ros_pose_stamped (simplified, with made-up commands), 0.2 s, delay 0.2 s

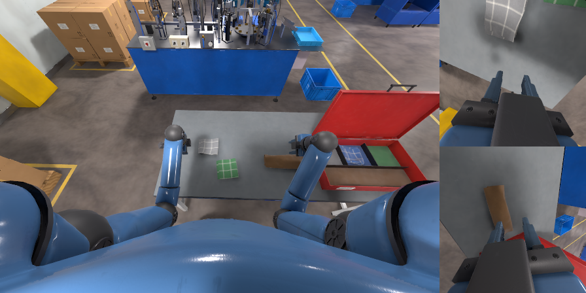R 485 -367 1043, 45 0 -89, 89 0 45, 42. L 525 194 966, 26 3 -97, -96 -8 -26, 43. Base. Head 0 58. Camera 99 -1 1671, 53 0 -85, 0 -100 0
right_pose: {position: {x: 0.4845, y: -0.3674, z: 1.0432}, orientation: {x: 0.690, y: 0.687, z: 0.163, w: 0.161}}
right_gripper: {position: 0.0418}
left_pose: {position: {x: 0.5252, y: 0.1940, z: 0.9660}, orientation: {x: -0.731, y: 0.670, z: -0.084, w: 0.100}}
left_gripper: {position: 0.0430}
base: {forward: 0.0000, left: 0.0000, turn_left: 0.000}
head: {pan: -0.001, tilt: 1.013}

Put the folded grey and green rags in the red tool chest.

right_pose: {position: {x: 0.4769, y: -0.3268, z: 1.0314}, orientation: {x: 0.690, y: 0.693, z: 0.151, w: 0.148}}
left_pose: {position: {x: 0.5299, y: 0.1785, z: 0.9602}, orientation: {x: -0.725, y: 0.677, z: -0.080, w: 0.095}}
